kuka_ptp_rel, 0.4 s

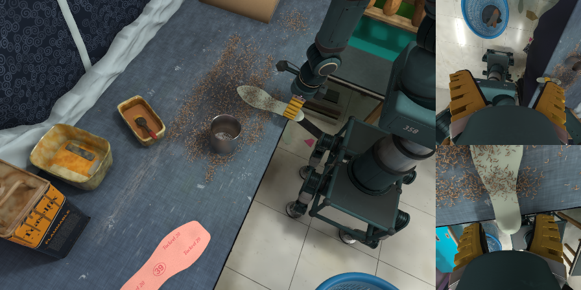R joints 33 26 -31 144 -2 -8 33, 199 -431 46, -1 -8 -100, -100 0 1, 71. L joints -44 30 -2 85 -14 79 46, 456 -91 429, 0 0 -100, 0 -100 0, 87. Torso joints 210. Camera 808 -454 747, -46 -15 -87, -43 90 8

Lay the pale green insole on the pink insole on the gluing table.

R: PTP_REL {A1 0.89, A2 4.18, A3 2.48, A4 1.16, A5 0.94, A6 -5.01, A7 1.45}
R: GRIP(70.3)
